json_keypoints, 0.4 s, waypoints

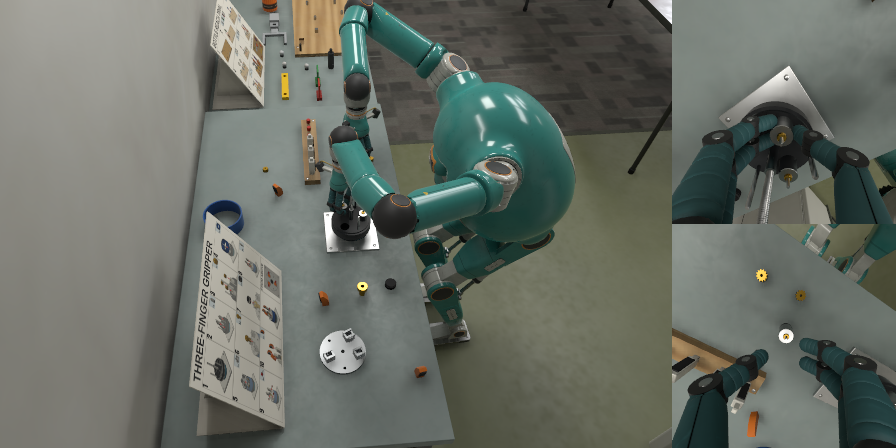R 392 -78 111, -1 -1 -100, -54 84 0, 34, tips 0 -26 145, 12 25 147, -12 24 147. L 446 107 82, -1 4 -100, -62 -78 -3, 15, tips 0 17 145, 12 -15 146, -12 -16 147. Base. Camera 557 1068 1153, -6 -64 -77, -100 9 0
{"right": {"points": [392.9, -77.6, 231.1, 406.4, -101.0, 111.2, 377.7, -55.9, 111.1], "thumb": [0.0, -25.9, 145.2], "index": [11.5, 24.9, 146.7], "middle": [-11.5, 24.5, 146.6]}, "left": {"points": [447.1, 102.6, 201.7, 435.3, 93.5, 81.3, 457.2, 121.0, 82.2], "thumb": [0.0, 16.5, 144.9], "index": [11.5, -15.5, 146.4], "middle": [-11.5, -16.1, 146.6]}, "base": [0.0, 0.0, 0.000]}

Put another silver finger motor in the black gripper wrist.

{"right": {"points": [393.2, -77.3, 231.1, 406.7, -100.7, 111.2, 378.0, -55.6, 111.1], "thumb": [0.0, -25.5, 145.0], "index": [11.5, 25.0, 146.7], "middle": [-11.5, 24.6, 146.5]}, "left": {"points": [446.1, 102.8, 197.7, 439.8, 99.1, 77.5, 452.7, 115.4, 78.1], "thumb": [0.0, 0.9, 138.3], "index": [11.5, -2.5, 141.2], "middle": [-11.5, -2.2, 141.6]}, "base": [0.0, -0.2, 0.000]}
